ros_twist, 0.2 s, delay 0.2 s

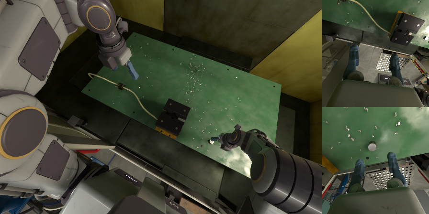R 384 -245 100, -1 0 -100, 0 -100 0, 54. L 377 250 416, 0 0 -100, 0 -100 0, 72. Base. Camera 210 25 718, 32 16 -93, 45 -89 0

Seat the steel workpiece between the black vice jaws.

right_twist: {linear: {x: 0.000, y: 0.000, z: 0.000}, angular: {x: 0.00, y: 0.00, z: 0.00}}
right_gripper: {position: 0.054}
left_twist: {linear: {x: 0.000, y: 0.000, z: 0.000}, angular: {x: 0.00, y: 0.00, z: 0.00}}
left_gripper: {position: 0.072}
cmd_vel: {linear: {x: 0.000, y: 0.000}, angular: {z: 0.00}}
